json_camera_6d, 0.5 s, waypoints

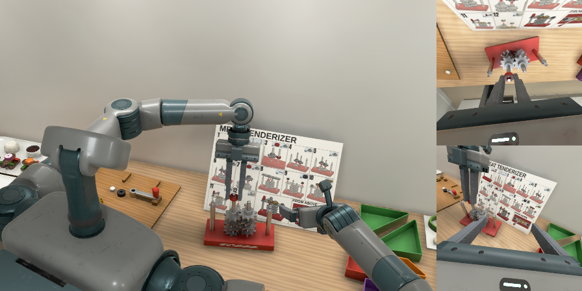R 246 174 1422, -15 -2 99, 99 -8 15, 128. L 48 151 1536, -7 96 26, 99 10 -11, 25. Base. Camera 1169, 2 -82 -57
{"right": {"position": [0.246, 0.174, 1.422], "rotation": [-0.072, -0.997, -0.033, 0.986, -0.076, 0.151], "gripper": 0.128}, "left": {"position": [0.048, 0.151, 1.536], "rotation": [0.131, -0.245, 0.961, 0.989, 0.102, -0.109], "gripper": 0.025}, "base": [0.000, 0.000, 0.000]}

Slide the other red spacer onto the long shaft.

{"right": {"position": [0.247, 0.174, 1.422], "rotation": [-0.072, -0.997, -0.033, 0.986, -0.076, 0.150], "gripper": 0.128}, "left": {"position": [0.050, 0.173, 1.550], "rotation": [0.132, -0.246, 0.960, 0.989, 0.100, -0.111], "gripper": 0.000}, "base": [0.000, 0.000, 0.000]}
